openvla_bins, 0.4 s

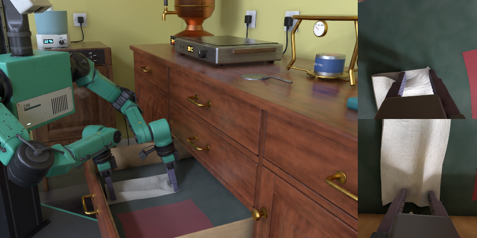R -236 262 1174, 17 91 38, 31 32 -90, 41. L -19 243 1232, 20 90 38, 27 32 -91, 43. Camera 1077, 0 -95 -32

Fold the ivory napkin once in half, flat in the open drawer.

125 88 114 127 128 128 139 125 89 114 128 128 128 137
